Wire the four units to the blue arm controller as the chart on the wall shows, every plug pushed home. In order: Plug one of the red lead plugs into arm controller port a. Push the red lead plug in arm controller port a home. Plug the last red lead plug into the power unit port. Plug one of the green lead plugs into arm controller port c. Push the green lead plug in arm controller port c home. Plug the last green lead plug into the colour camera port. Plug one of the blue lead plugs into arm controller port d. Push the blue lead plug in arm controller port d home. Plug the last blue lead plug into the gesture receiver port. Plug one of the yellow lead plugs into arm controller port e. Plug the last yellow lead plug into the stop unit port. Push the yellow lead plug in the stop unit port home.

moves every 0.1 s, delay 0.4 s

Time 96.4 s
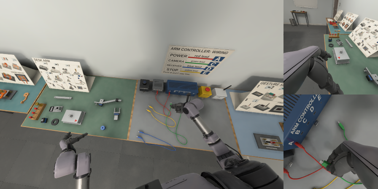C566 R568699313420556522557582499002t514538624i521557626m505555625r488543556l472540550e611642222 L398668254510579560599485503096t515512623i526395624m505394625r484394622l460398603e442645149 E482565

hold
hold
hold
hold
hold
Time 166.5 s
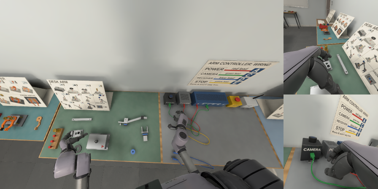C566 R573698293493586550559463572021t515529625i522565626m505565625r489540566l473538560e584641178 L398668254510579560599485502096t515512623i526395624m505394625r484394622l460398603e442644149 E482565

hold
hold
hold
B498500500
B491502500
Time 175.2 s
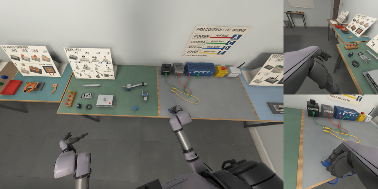C566 R565701302463593502565524572003t515538623i521556625m505556624r488543556l472540551e582651202 L398668254510579560599485502096t515512623i526395624m505394625r484394622l460398603e442644149 E482565

R503500505485514518500
R503500504486513517500
R502500504489511514500
R502501503492509511500
R501501502496505506500
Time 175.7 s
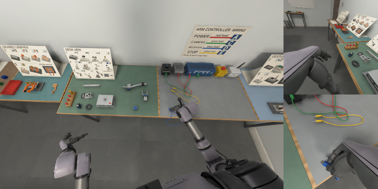C566 R565700305433574493565563542003t515538623i521556625m505556624r488543556l472540551e601647216 L398668254510579560599485502096t515512623i526395624m505394625r484394622l460398603e442644149 E482565

R500500500t505532484i498481491m500484492
Rt504527488i499484493m500487494
R500500500
Rt504527487
hold
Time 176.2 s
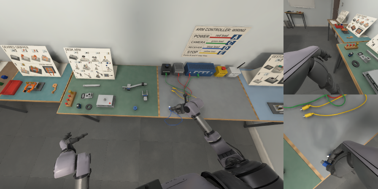C566 R565699306417556495555582518003t515538623i521556625m505556624r488543556l472540551e612641224 L398668254510579560599485502096t515512623i526395624m505394625r484394622l460398603e442644149 E482565

hold
hold
B503498498
B509493495
B516487491
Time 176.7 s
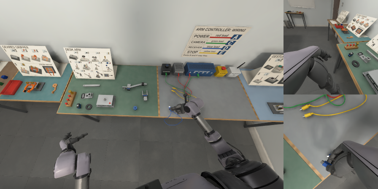C566 R565699306417556495555582518004t515538623i521556625m505556625r488543556l472540551e612641224 L398668254510579560599485502096t515512623i526395624m505394625r484394622l460398603e442644149 E482565

B522481487
B528475482
B534470478
B540465475
B545461473
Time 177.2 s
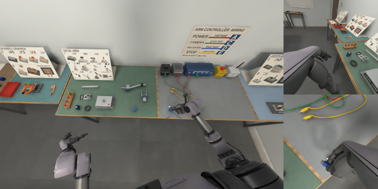C566 R565699306417556495554582518004t515538623i521556625m505556625r488543556l472540551e612641224 L398668254510579560599485502096t515512623i526395624m505394625r484394622l460398603e442644149 E482565

B548458470
B551455468
B552454467
B553453466
B554452466
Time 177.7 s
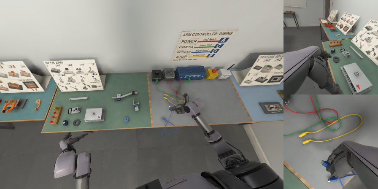C566 R565699306417556495554582518004t515538623i521556625m505556625r488543556l472540551e612641224 L398668254510579560599485502096t515512623i526395624m505394625r484394622l460398603e442644149 E482565

B553453467
B552454467
B549456469
B546460471
B541464474
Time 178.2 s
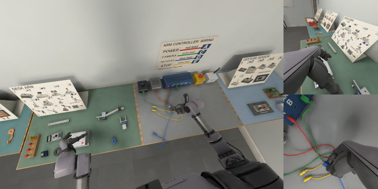C566 R565699307417556495555582518004t515538623i521556625m505556625r488543556l472540551e612641224 L398668254510579560599485502096t515512623i526395624m505394625r484394622l460398603e442645149 E482565

B536469477
B531473481
B525479485
B519484489
B512490493
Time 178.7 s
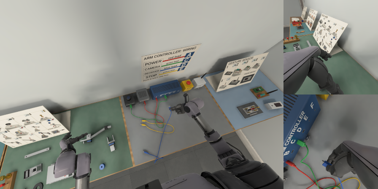C566 R565699307417556495554582518004t515538623i521556625m505556625r488543556l472540551e613641225 L398668254510579560599485503096t515512623i526395624m505394625r484394622l460398603e442645151 E482565

hold
hold
hold
hold
hold
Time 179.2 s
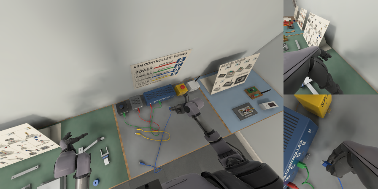C566 R565699307417556495554582518004t515538623i521556625m505556625r488543556l472540551e612641224 L398668254510579560599485503096t515512623i526395624m505394625r484394622l460398603e442645149 E482565

hold
hold
hold
R498502503498499503500
R496505507494497506500
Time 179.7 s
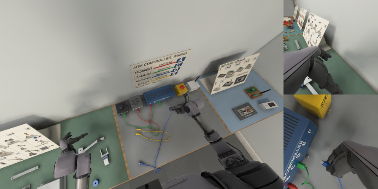C566 R565699307417556495555582518004t515538623i521556625m505556625r488543556l472540551e612641224 L398668254510579560599485502096t515512623i526395624m505394625r484394622l460398603e442644149 E482565

R493509513490495511500t505528487m500486493
R491512518487493515500t506529486i499483492m500485492
R489513521485493517500
R488511521485493516500t506533483i498480491m500484491
R490507518490495511500t506537479i498478490m500482490
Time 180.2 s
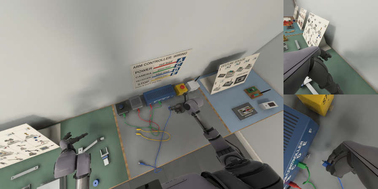C566 R564701308414551489549586515004t515538623i521556625m505556625r488543556l472540551e611641227 L398668254510579560599485502096t515512623i526395624m505394625r484394622l460398603e442644149 E482565

R493503514496497505500t506538477i498477489m500482489
R497502506499499501500t505536480i498479490m500483490
R499501502t504529486i499483492m500487493r500501499
Rt504527487
hold
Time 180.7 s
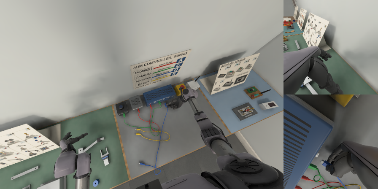C566 R558705317407523471524597498003t516538623i521556625m505555625r488543556l472540551e598644250 L398668254510579560599485503096t515512623i526395624m505394625r484394622l460398603e442645149 E482565

Rm500488494
hold
hold
R500500499
hold
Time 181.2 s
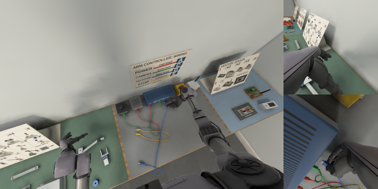C566 R557705318407522471524597498004t516537623i521556625m505556625r488544555l472540551e596643253 L398668254510579560599485502096t515512623i526395624m505394625r484394622l460398603e442645149 E482565

hold
hold
R500500505504499501500
R498500510507498502500
R497500512506498502500
R496500511
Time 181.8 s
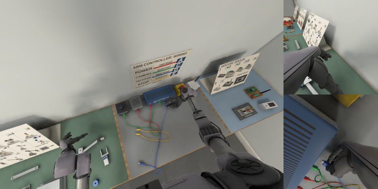C566 R557705318407522471524597498004t516537623i521556625m505556625r488544555l472540551e596644253 L398668254510579560599485502096t515512623i526395624m505394625r484394622l460398603e442644149 E482565

R496499510
R497499508
R498499506t503528487i499483493r500499501
R497498506t504531484i499482492m500485492
R497497506t505535481i498480490m500483490
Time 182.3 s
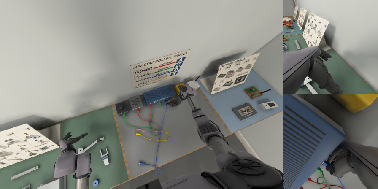C566 R556705322407522470521598506004t516537623i521556625m505556625r488544555l472540551e594643256 L398668254510579560599485502096t515512623i526395624m505394625r484394622l460398603e442645149 E482565

Rt506538478i498477489m500481489
hold
hold
hold
hold
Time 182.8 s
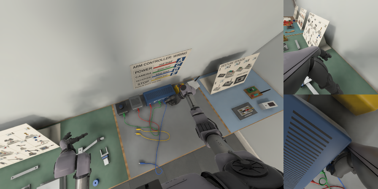C566 R556705324407522470522597505004t515538623i521556625m505556625r488543556l472540551e592643258 L398668254510579560599485502096t515512623i526395624m505394625r484394622l460398603e442644149 E482565

hold
R497497507502501500500
R496497509502503500500
R495496511502503501500
R494495512502503501500
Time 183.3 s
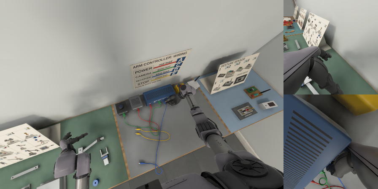C566 R556705324407522470522597505003t515538623i521556625m505556625r488543556l472540551e592643258 L398668254510579560599485502096t515512623i526395624m505394625r484394622l460398603e442644149 E482565

R494494512
hold
R495494511
hold
R495495511
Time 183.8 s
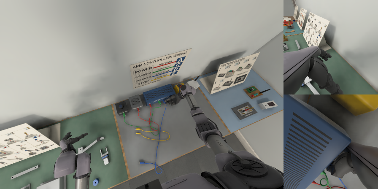C566 R555705325407523473522597505003t514538623i521556625m505556625r488543556l472540551e592643258 L398668253510579560599485502096t515512623i526395624m505394625r484394622l460398603e442644149 E482565

R495496511502501501500
R495496511
R495496511
hold
hold
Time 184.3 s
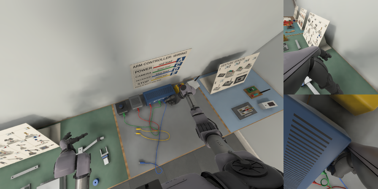C566 R555705326406523473522597505003t513538623i521556625m505557625r488543556l472540551e592643258 L398668253510579560599485502096t515512623i526395624m505394625r484394622l460398603e442644149 E482565

R497497506t506529486i499483493m500485492
R499499502t502511497i500494498m500494498
R500499502t500499500i500501500m500500501
R499499502m500501500
R499500500t500500499
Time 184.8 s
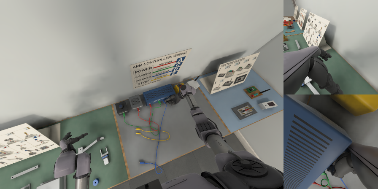C566 R555705326406523473522597505003t512538623i521556625m505557625r488543556l472540551e592643259 L398668253510579560599485502096t515512623i526395624m505394625r484394622l460398603e442644149 E482565

R499500497t500500499i500500499m500501499
Rt500498499i500502499m500502499
R500501498t501495500i501506499m500506499r500499503l500499502
Rt503494502i501506500r500498506l500499504
Rt503496501i500504500m500508500r500497507l500499504
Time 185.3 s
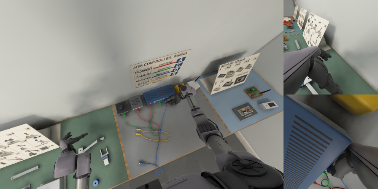C566 R555705326406523474522597506008t512536623i521558626m505559626r488543556l472540551e593643257 L398668254510579560599485502096t515512623i526395624m505394625r484394622l460398603e442644149 E482565

Rt502499501i500500501m500508501r500499506l500499505
Rm500509501r500500504l500499504
Rm500506502r500500503l500499504
Rt500504501i500497500m500504502l500499503
Ri499494500
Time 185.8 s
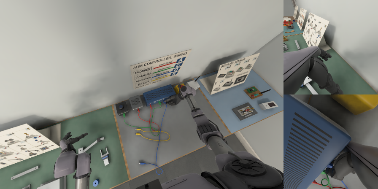C566 R555705325406523475522597507017t514530624i522564625m505559624r489541561l473539554e593643256 L398668254510579560599485502096t515512623i526395624m505394625r484394622l460398603e442645149 E482565

Rt500505500i499493499m500503501
Rt500506500i499493500
Rt500506500i500498500
Rt501502499i500498499m500501500
Rt502517493i499490495m500494497r500500499l500500499
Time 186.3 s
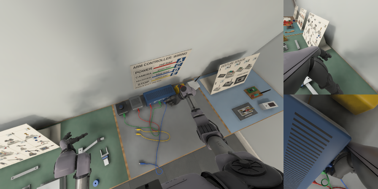C566 R555705325406523475522597507013t515533625i522561626m505560624r489540566l473537559e593643255 L398668254510579560599485502096t515512623i526395624m505394625r484394622l460398603e442645149 E482565

Rt505532484i498481492m500486494r500500497l500500497
Rt506541476i498476489m500482491
Ri498477489m500483491r500500497
Rm500482490r500500497l500500498
Ri498477489l500500498
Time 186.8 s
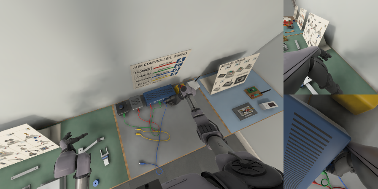C566 R555705325406523474522597507007t515536625i521558626m505558624r489540566l473537560e593643256 L398668254510579560599485502096t515512623i526395624m505394625r484394622l460398603e442645149 E482565

Rr500500497l500500498
Rr500501497l500500498
hold
R500500500r500501498l500501498
R499499502
R498498504t508539477r500501498l500501498
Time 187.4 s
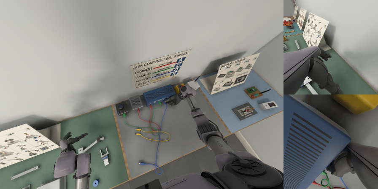C566 R555705325406523475522597507004t514538624i521557625m505557624r489540560l473537555e593643256 L398668254510579560599485502096t515512623i526395624m505394625r484394622l460398603e442645149 E482565

R497498506
R496497507
R495496509r500501499l500501499
R495495509
R495494509
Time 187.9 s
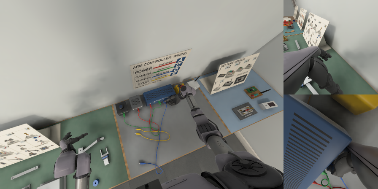C566 R555705325406523474522597506004t513539624i521557625m505558624r488542557l473538552e593643257 L398668254510579560599485502096t515512623i526395624m505394625r484394622l460398603e442644149 E482565

hold
hold
R495496509i498475488l500501500
R496497509
hold
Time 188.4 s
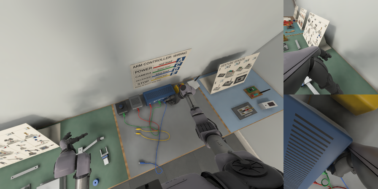C566 R555705326406523474522597505004t513539623i521557626m505558624r488543555l472539551e592643258 L398668253510579560599485502096t515512623i526395624m505394625r484394622l460398603e442644149 E482565

hold
R495496509
hold
Rt508531485i498482492m500485493
R497498505t503511497i499494498m500495498
R499499502500500500500t500499500i500501500m500500499
R500499502m500501500
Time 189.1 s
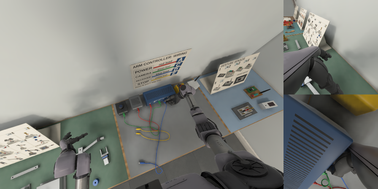C566 R555705326406523474522597505004t513539623i521557626m505558624r488543555l472540551e592643258 L398668253510579560599485502096t515512623i526395624m505394625r484394622l460398603e442644149 E482565

R500499502t500500499i500501500
R506498503m500501500
R513495503501501499500t501498500i500503500m500503500
R518491501504503494500t501493500i501507499m500508500r500499503l500499502
R518489495509505489500t501491500i501508499m500510500r500499505l500499504
R511487488514508483500t501493501i501506500m500507501r500499505l500499504
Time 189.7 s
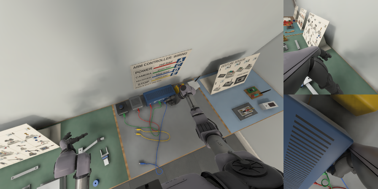C566 R555705326406523474522597505008t512536624i521559626m505559624r488543555l472540551e592643258 L398668254510579560599485502096t515512623i526395624m505394625r484394622l460398603e442644149 E482565

R504485482518511478500i500502500m500502500r500499505l500499505
R498484480521512476500t501499500m500498500r500499505l500499504
R497485480522512475500t501500500m500497500r500499505l500499504
R497485481521512475500l500499502
R498486481520512476500
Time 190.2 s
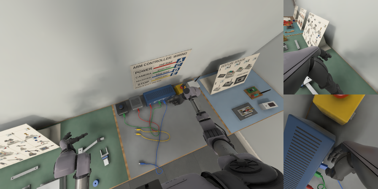C566 R563700324412545487543589517026t514528624i522567625m505569625r488542560l473539555e604644240 L398668254510579560599485502096t515512623i526395624m505394625r484394622l460398603e442644148 E482565

R498490485516510481500
R498494489511507487500
R499497495506503493500
R499500499502501497500
hold
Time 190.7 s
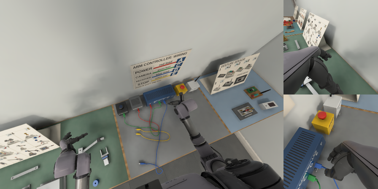C566 R564694316437574523577556531024t515527624i522567625m505566625r489540566l473538559e591651216 L398668254510579560599485502096t515512623i526395624m505394625r484394622l460398603e442644149 E482565

R500501500
hold
R500502502497498504500
R500505506494496508500
R502508511489494513500
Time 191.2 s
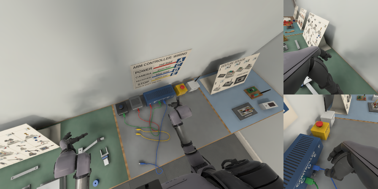C566 R564692314449579535585542531024t515527624i522567625m505566625r489540566l473538559e580653208 L398668254510579560599485502096t515512623i526395624m505394625r484394622l460398603e442645149 E482565

R501510513485491517500
R502512513483489519500
R501513514482489521500
R501513514481489521500
R501513514482489521500
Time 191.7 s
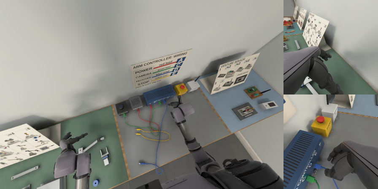C566 R563695316439575525578554531024t515527624i522567625m505566625r489540566l473538559e589652215 L398668254510579560599485502096t515512623i526395624m505394625r484394622l460398603e442644149 E482565

R501513515482489521500
R499513514483490520500
R493511509487492516500
R487510503491495511500
R485508498495497505500
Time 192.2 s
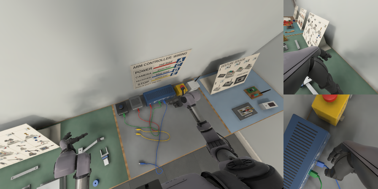C566 R562701322414550490547586520024t515527624i522567625m505566625r489540566l473538559e603644238 L398668254510579560599485502096t515512623i526395624m505394625r484394622l460398603e442644149 E482565

R486505496
R489505495m500505501
R493505495
Rm500507501
Rm500508501
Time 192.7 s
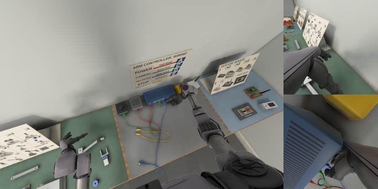C566 R558704325407523471522597505022t515527624i522567625m505562624r489540566l473538559e593642258 L398668254510579560599485502096t515512623i526395624m505394625r484394622l460398603e442645149 E482565

Rt500502500i500499500m500504501
Rt500505500i500496500m500503501
Rt500505500m500502501
R496504496t500505500i500496500
Rt500505500i500495500
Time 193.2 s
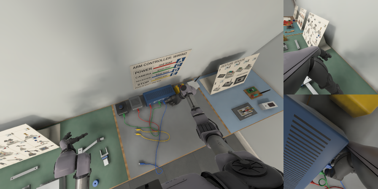C566 R557705325408524471524597506022t515527624i522567625m505562624r489540566l473538559e593643257 L398668254510579560599485502096t515512623i526395624m505394625r484394622l460398603e442645148 E482565

Rt500505500
Rt500505500i500495500
Rt500505500i500495500
Rt500503500i500500499
Rt502514495i499493497m500495498r500500499l500500499
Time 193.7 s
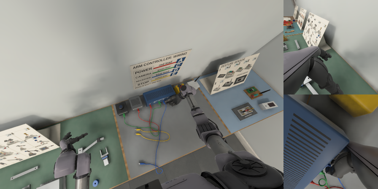C566 R556705324407524471524597506011t515534624i522561625m505560624r489540566l473538559e593643257 L398668254510579560599485502096t515512623i526395624m505394625r484394622l460398603e442645148 E482565

Rt504529485i499484493m500487494r500500497l500500498
Rt506540475i498477490m500481490l500500497
Rt506538476m500484491r500500497
R498502498i498477489m500484491r500500497l500500498
R497502498t507537477l500500498
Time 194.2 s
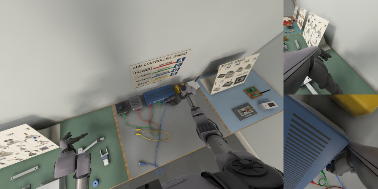C566 R556705324407524471523597505005t515539624i522559625m505559624r489540565l473538559e593643257 L398668254510579560599485502096t515512623i526395624m505394625r484394622l460398603e442645149 E482565

Rr500500497l500500498
Rr500501497l500500498
hold
Rt507537478r500501497l500501498
hold
R496501499
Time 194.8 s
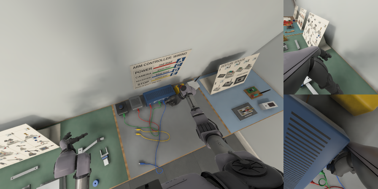C566 R556705324407523471523597505002t514541623i521558625m505557624r489540560l473538555e593643257 L398668254510579560599485502096t515512623i526395624m505394625r484394622l460398603e442644149 E482565

R495501501r500501499l500501499
R494500504
R493499506
R492498508
R491497510
R490496511
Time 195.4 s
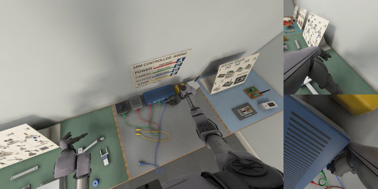C566 R556705324407523471523597505002t514541623i521558625m505557624r488542556l473539552e592643257 L398668254510579560599485502096t515512623i526395624m505394625r484394622l460398603e442644149 E482565

R490495511t507538477i498478490m500483491l500501499
hold
hold
R491496512
R491497512
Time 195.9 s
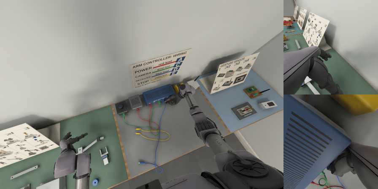C566 R556705325408524470524597503002t514541623i521558625m505558624r488543556l472539552e591642260 L398668253510579560599485502096t515512623i526395624m505394625r484394622l460398603e442644149 E482565

hold
hold
Rt508529482i498481492m500484491
Ri499483492
hold
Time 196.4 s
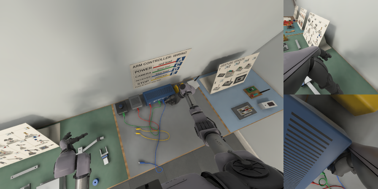C566 R556705325408524470524597503002t513542623i521558625m505558624r488543556l472540551e590642260 L398668253510579560599485502096t515512623i526395624m505394625r484394622l460398603e442644149 E482565

R496500503t508525484
R500501498498497498500t506512493i499493496m500492495r500499503l500499503
R503502494497497497500t503490502i501507500m500503500r500498508l501497505
R502502495497497498500t501477505i501514502m500510502r500499507l500498505
R504500498t501475504i501513502m500511502r500499506l500499505
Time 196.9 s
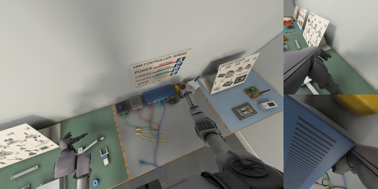C566 R555705327406522473522598505000t512552619i521552624m505556624r488543556l472540551e591642260 L398668254510579560599485502096t515512623i526395624m505394625r484394622l460398603e442644149 E482565

R509498501t501482503m500511502r500499504l500500505
R516497502501501498500t501493501m500510501
R520493499506504493500m500508501
R518489494511506487500m500505501
R510486487516509482500t500501500m500499500
